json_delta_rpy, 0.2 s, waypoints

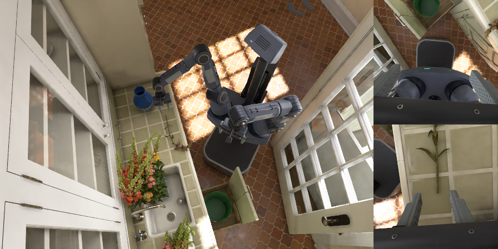R 305 -463 1063, 18 17 -97, 70 -71 0, 44. L 377 24 1322, 0 0 -100, 0 -100 0, 110. Camera 869 99 2443, -35 -25 -90, -50 87 -4

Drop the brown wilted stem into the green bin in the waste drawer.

{"right": {"position": {"x": 1.9, "y": 0.9, "z": -10.9}, "rotation": {"roll": 0.1, "pitch": 0.1, "yaw": -0.5}, "grip": 0.23}, "left": {"position": {"x": 0.1, "y": 0.0, "z": -0.1}, "rotation": {"roll": 0.0, "pitch": -0.1, "yaw": 0.0}}}
